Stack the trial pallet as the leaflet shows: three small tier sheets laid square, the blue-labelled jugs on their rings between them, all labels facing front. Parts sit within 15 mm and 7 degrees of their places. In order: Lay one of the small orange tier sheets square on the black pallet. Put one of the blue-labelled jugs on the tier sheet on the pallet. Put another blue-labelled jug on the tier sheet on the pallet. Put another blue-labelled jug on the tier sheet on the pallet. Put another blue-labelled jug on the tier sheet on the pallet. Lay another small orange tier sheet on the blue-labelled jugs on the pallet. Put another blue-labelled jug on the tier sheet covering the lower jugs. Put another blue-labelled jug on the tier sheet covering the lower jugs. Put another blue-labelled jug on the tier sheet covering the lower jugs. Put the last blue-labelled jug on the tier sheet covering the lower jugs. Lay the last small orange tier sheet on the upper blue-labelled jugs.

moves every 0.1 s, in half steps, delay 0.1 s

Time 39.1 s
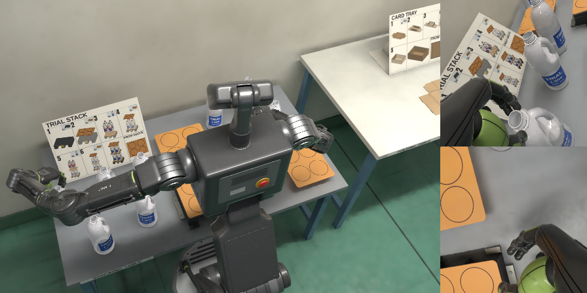C552 R533886547446552434508581558043t515518625i524576626m507576626r490540566l479539560e614827512 L358864474500600500454500411026t515473624i524432626m506432625r490460565l479461559e401791413

R501418578529484502500 Lt501497499i499500499m500499499r500500499l500500499
R507420577530484497500 Lt501489496i499501498m500500498r500500497l500500497
R514422577531484496500 Lt502485495i499504498m500503497l501500497
R519424580531482496500 L502490497t501488496i499506498r500500497
R525426581531482496500 L502476497t501488497i499510498m500509498r500500497l501499497
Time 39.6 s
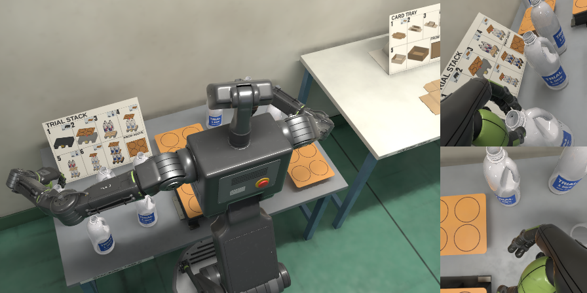C552 R535865569457570444499562579051t515514625i524580626m507580626r490540566l479539560e613819523 L358864474500600500454500411021t516469623i524433625m506433624r490460564l479461557e401791413

R527438578531484496500 L502456497t500493499i499507499m500506499
R527456571528486493500 L503440499r500500497
R522474556520490494500 L503434499t500491498r500500497l500500498
R515484537514494497500 L501438498l500500498
R507492519507496500500 L501460498r500499497l500500498
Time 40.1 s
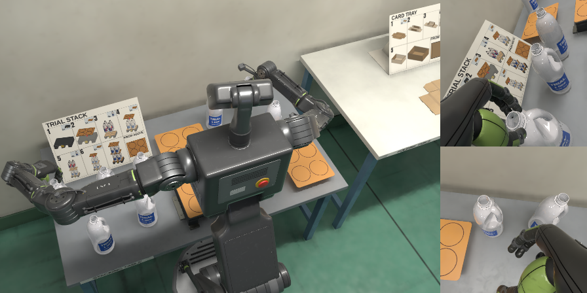C552 R542853588467584457490542590051t515514625i524580626m507580626r490540566l479539560e612811530 L358851474500600500454500411021t515470624i524435625m506435625r490460559l479460554e400783409

hold
hold
Lt501490497r499499499l500499499
hold
hold
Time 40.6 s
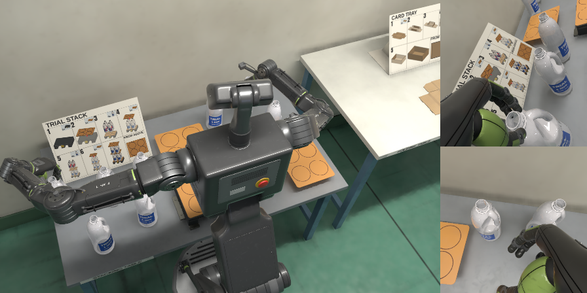C552 R542853589468585458489541591051t515514625i524580626m507580626r490540566l479539560e612811530 L358848474500600500455500411020t515470624i524435625m506435625r490459557l479459552e399780409

L504496498r500499499l500499499
L505496496
L505496496
hold
hold
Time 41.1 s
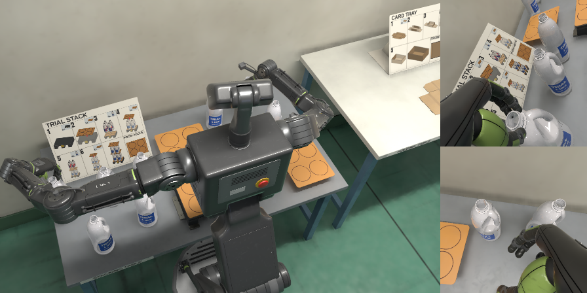C552 R542853589468585458489541591051t515514625i524580626m507580626r490540566l479539560e612811530 L358848473500600500454500411020t515470624i524435625m506435625r490458556l478458551e399779408

R506490520507498500500 L512492519502498501500
R510480544513494498500 L524486545502496501500
R516474566519492495500 L533480568501494503500
R521472581525490494500 L541476582502492504500
R523468589530490490500 L545474591503490502500
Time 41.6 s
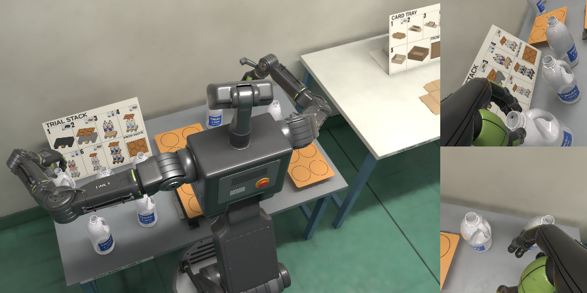C552 R544849600472590466486531594051t515514625i524580626m507580626r490540566l479539560e610809533 L363845484499600500457500410020t515470624i524435625m506435625r490458556l478458551e399781409

R523470589530490486500 L546476597502490501500
R520480590530490481500 L548478600502490501500
R516490592530492478500 L551480600502488504500e498534553
R511506585527494479500 L548482590502490504500e498526553
R508518571524496480500 L543480576502492501500t501490497r500499500
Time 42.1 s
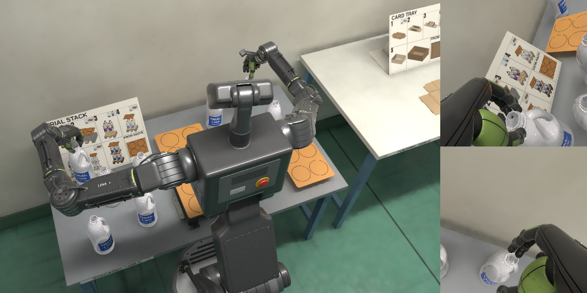C552 R550844626489599489480509598051t515514625i524580626m507580626r490540566l479539560e600803541 L376840511497600501467500406020t515470624i524435625m506435625r490458556l478458551e399790419

R505530545518498483500 L535484554502494501500
R502530523512500488500 L526486535502494501500
R503522507506500494500 L517492515
hold
hold
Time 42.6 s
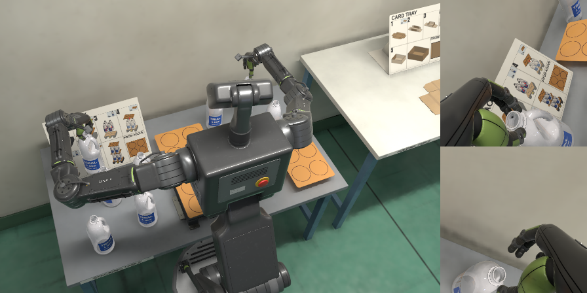C552 R551851636500600499479501598051t515514625i524580626m507580626r490540566l479539560e592802544 L382838522496600502471501404020t515470624i524435625m506435625r490457556l478458551e399793428

L501498498
hold
hold
R501498498
L501498498
